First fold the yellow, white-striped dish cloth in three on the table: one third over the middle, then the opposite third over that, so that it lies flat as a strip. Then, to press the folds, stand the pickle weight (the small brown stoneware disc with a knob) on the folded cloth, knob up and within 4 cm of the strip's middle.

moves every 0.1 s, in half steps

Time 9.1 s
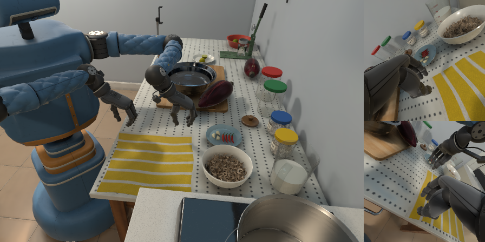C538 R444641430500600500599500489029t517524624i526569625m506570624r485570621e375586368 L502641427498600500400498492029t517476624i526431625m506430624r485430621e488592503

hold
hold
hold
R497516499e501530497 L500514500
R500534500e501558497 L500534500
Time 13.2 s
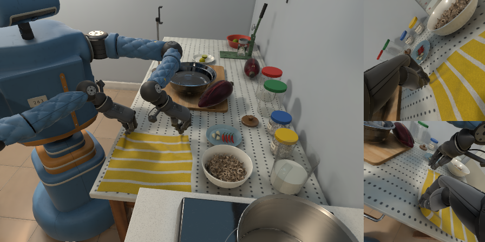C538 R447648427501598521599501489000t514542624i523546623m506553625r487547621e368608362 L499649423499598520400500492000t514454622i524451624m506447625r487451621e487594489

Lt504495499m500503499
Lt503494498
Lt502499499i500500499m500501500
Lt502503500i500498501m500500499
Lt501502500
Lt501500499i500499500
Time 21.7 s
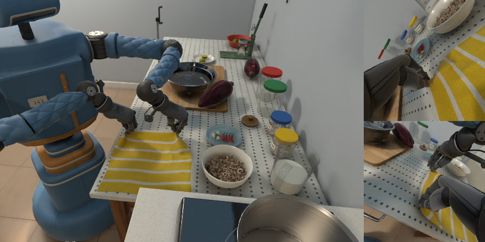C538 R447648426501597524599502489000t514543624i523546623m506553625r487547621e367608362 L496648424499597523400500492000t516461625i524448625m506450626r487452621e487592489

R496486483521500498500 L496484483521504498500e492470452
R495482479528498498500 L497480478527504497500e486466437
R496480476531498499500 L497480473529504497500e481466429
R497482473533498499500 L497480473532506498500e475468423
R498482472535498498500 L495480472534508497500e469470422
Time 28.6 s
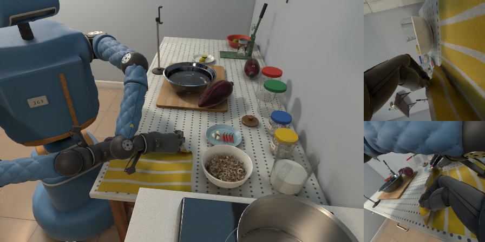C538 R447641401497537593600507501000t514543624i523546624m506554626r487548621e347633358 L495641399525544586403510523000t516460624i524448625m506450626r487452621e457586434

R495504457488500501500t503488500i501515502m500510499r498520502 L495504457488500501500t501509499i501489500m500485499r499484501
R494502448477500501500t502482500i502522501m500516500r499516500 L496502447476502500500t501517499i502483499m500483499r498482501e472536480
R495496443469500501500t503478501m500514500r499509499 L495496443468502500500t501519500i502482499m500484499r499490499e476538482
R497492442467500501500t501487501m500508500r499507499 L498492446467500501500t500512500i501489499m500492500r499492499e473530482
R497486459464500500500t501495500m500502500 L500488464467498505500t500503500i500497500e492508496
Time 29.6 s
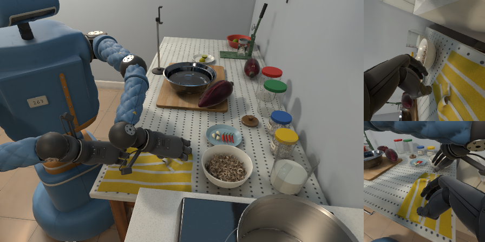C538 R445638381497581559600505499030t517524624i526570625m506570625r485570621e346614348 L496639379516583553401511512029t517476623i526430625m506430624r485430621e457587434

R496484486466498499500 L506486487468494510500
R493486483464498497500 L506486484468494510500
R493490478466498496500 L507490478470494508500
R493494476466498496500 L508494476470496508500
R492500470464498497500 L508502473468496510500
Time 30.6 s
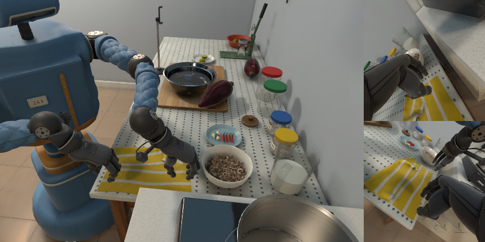C538 R442640363500600505600500500030t517524624i526570625m506570625r485570621e342603343 L501641362498600504400498500029t517476623i526430625m506430624r485430621e462589438

L501502494493500500500
L498498501497500499500
hold
hold
hold
hold
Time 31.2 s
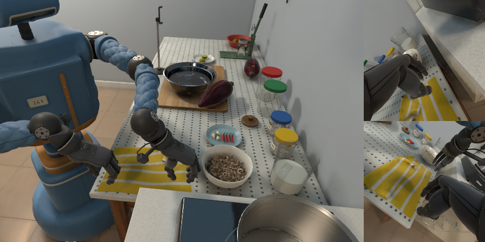C538 R442641362500600501600500500030t517524624i526570625m506570625r485570621e342603343 L501642360498600500400498499029t517476623i526430625m506430624r485430621e462590438

R504502509 L497500517499504498500t500495500i500504500m500505500r500505500
R509508518 L492504532499510498500
R513516527498502501500 L490510550500516500500i500504500m500505500r500505500
R517520532 L486512562500518500500t500497500i500505500m500505500r500505500
R519520535499502498500 L486514569500520500500t500497500m500505500r500505500e553500575
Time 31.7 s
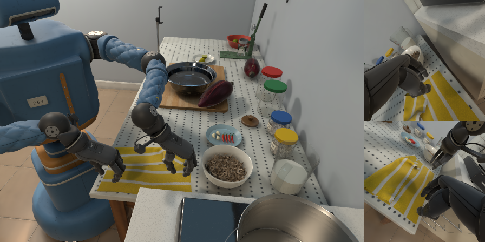C538 R445645367500600500600500499030t517524624i526570625m506570625r485570621e346604345 L499644369499600500400499510019t517471623i525435625m506436625r486436621e474590452

R521520534499504498500 L484516569502520499500t500497500i500505500m500505500r500505500
R517524532500504500500 L485516563502520499500t500496500i500505500m500505500r500505500
R512522525 L486516555500518500500t500496500i500505500m500505500r500505500
R509520518 L490518538500512500500t500496500i500505500m500505500r500506500
R505518511 L491520523t500496500i500505500m500505500r501506500
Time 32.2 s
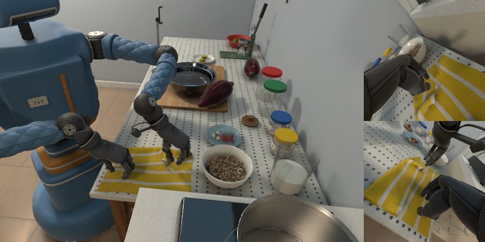C538 R450651374500600500600500497030t517524624i526570625m506570625r485570621e351608349 L496649385501600500404501526006t517466623i524443625m506444625r487444621e483591470

R502518506 L492522510501502502500t500496500i500505500m500505500
R499516503 L493524504t499496500i500505500
R498514501 L492522503t499496500
R498512501 L494516502t500496500
R497506502 L496508501t500497499i500503499m500501499
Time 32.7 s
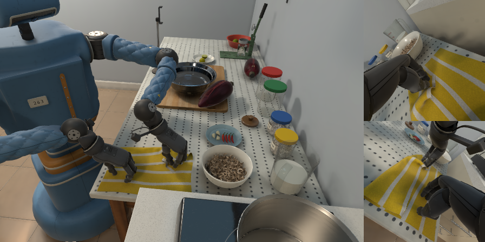C538 R451656375500600500600500497030t517524624i526570625m506570625r485570621e352610350 L495656386500600500404500527000t516461624i524448625m506449625r487448621e483595471

Lt502487495i499509497m500505498r500504500
Lt503477490i499515494m500508497
Lt504472487i499518492m500509496
Lt504474487
hold
Rm500499500
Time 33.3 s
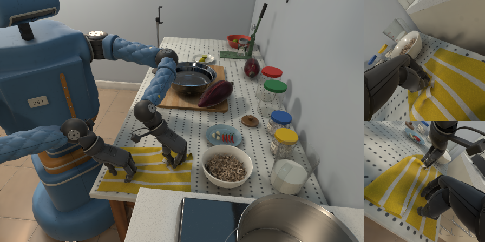C538 R450656375500600500600500497029t517524624i526569625m506570625r485570621e352610350 L495656386500600500404500527000t515456622i524450625m506451624r487452621e483595471

hold
hold
Rm500500499 L504498499500494500500
L509498499500488500500
R497500499 L515498497499484498500
Ri500500499 L519500497501480497500e489498473
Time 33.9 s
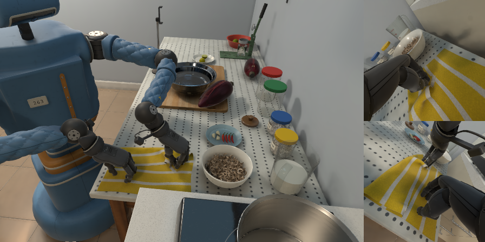C538 R450656375500600500600500497029t517524624i526570625m506569624r485570621e352610350 L497657386500600500402500518000t515456622i524450625m506451624r487452621e483596469

Rm500500501 L515500497502482499500
L509498499500488500500m500509495
R498500501 L506500501
Ri500500501
Rm500501500
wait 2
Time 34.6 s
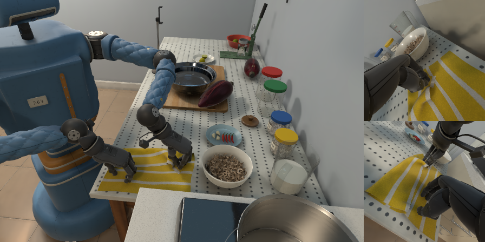C538 R450657375500600500600500497029t517524624i526569625m506569625r485570621e352610350 L499657385500600500401500510000t515456622i524450625m506451624r487452621e481595466

L503498501501496494500
L507498500499492488500
L514500500500488483500
L517500500500484478500
L518500498500484476500
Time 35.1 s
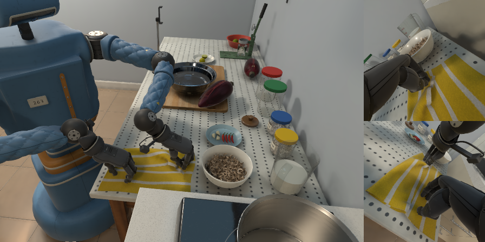C538 R450657375500600500600500497029t517524624i526569625m506570625r485570621e352610350 L503657385512599500401512501000t515456622i524450625m506451624r487452621e480596462

Rt499499500 L519500499500484476500
L513498501500488483500
Ri500501500 L508498502499492488500
hold
hold
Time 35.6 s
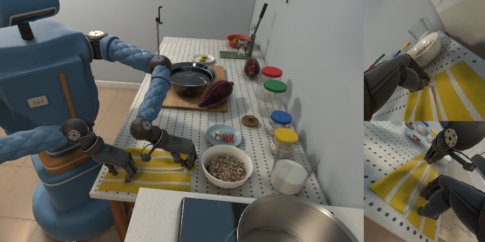C538 R450657375500600500600500497029t516524624i526569625m506570625r485570621e352610350 L507657385526597502404526492000t515456622i524450625m506451624r487452621e477597458

Rt500498500
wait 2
Ri500501500
R497492499 L497486499t505479490i499514493m500506496r500498500
R497476499 L494466499t503495497i500501498m500495499r499490501
R495460496t501500500 L491452487499500503500t502513501i501485501m500488500r499485500
R489454491t500501500i500499500 L487454470499504510500t501520502i501484501m500485501r499484500
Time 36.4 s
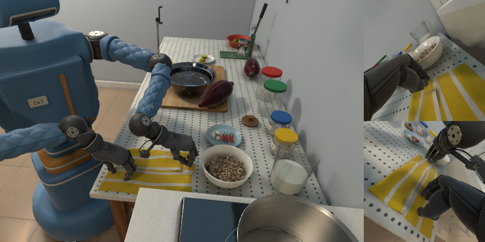C538 R450654375500600500600500497031t516523623i526570625m506570625r485570621e352608349 L506652384525597502404526492000t516456621i524448625m506448624r487447622e477595458

R483460478500498500500t500501500 L484464451500508517500i501487501m500488501e477482462
R475468463500496500500 L484476433500510524500i501491499m500490500r499491500e467488450
R472474458500496500500 L484480429500510524500m500494500e458496441
R473482463500496500500 L484486433500510522500
R479486473 L489488447498508518500i500499500
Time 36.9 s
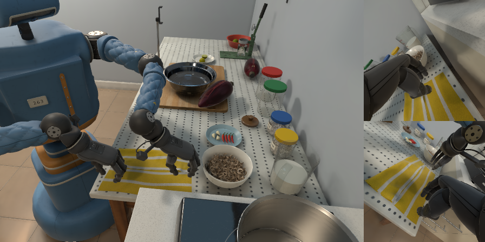C538 R444645365500600500600500500029t517524623i526569625m506570625r485570621e345604345 L502645366504600501400504500028t517475624i526431624m506431624r485430621e468591445

R485490481500498500500 L491492465499506513500
R492494491 L495494482499504506500
R496496498
hold
hold
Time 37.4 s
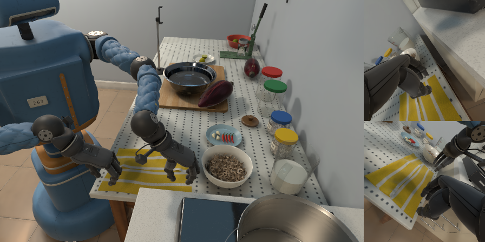C538 R442644362500600500600500501029t517524623i526569625m506570625r485570621e342603344 L501644360498600501400498503029t516476624i526430624m506430625r485430621e464592440

R498512501500502500500 L499512498
R497528499500504500500 L499526491500502500500
R497534499500504500500 L498532489500504500500
R498532501500504500500 L498532494
R498530501 L499528498
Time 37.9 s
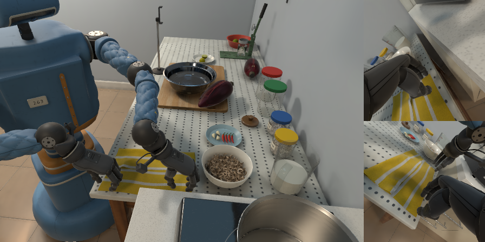C538 R442651362500600501600500498029t517524623i526569625m506570625r485570621e342607344 L501651358498600501400498505029t516476624i526430624m506430625r485430621e461596437

R498526501 L497524499
R498520501 L498522501
R498518504 L498518504
R498510504 L498510504
hold
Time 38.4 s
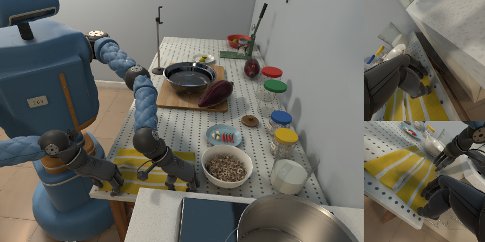C538 R442657362500600501600500497029t517524623i526569625m506570624r485570621e342610345 L501657357498600501400498505029t516476624i526431624m506431624r485430621e459599436

hold
R502500499t500502500i500497500m500497500r500497500 L495504503t500496500i500502500m500502500r500504500
R503500501t500505500i500495500m500495500r500495500 L493504504t500494500i500504500m500504500r501506500
R506500501r500495500 L489504505m500504500
R506500501t500504500i500495500m500495500r500495500 L489504505t501494499i500504500m500504500r501506500
